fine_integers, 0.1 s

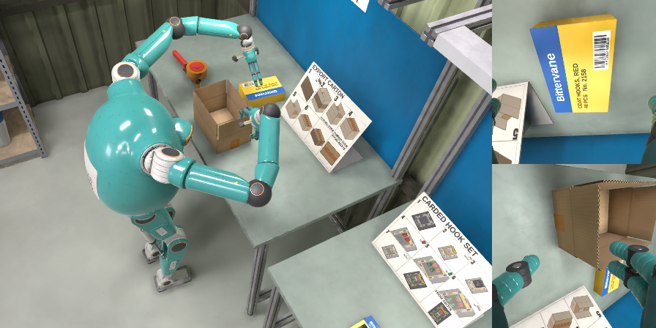R 407 -102 250, -2 57 -82, -3 82 57, 74, tips 0 -46 145, 12 45 147, -12 45 146. L 630 268 157, 24 -12 -96, 24 97 -7, 126, tips 0 86 139, 12 -85 140, -12 -85 140. Base. Camera -226 -1187 1571, 32 54 -78, 89 -44 6
40653,-10164,25014,613,-29828,-9413,7370,0,-4590,14513,1151,4499,14652,-1152,4482,14637,63009,26761,15712,3360,28672,-1390,12610,0,8641,13885,1151,-8485,14000,-1152,-8482,14003,0,0,0

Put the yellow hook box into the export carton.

40645,-10174,25028,617,-29819,-9434,7418,0,-4558,14517,1151,4494,14652,-1152,4510,14638,65214,25864,13495,1691,29364,-465,12610,0,8598,13946,1152,-8533,14023,-1152,-8536,14034,-7,-4,-1
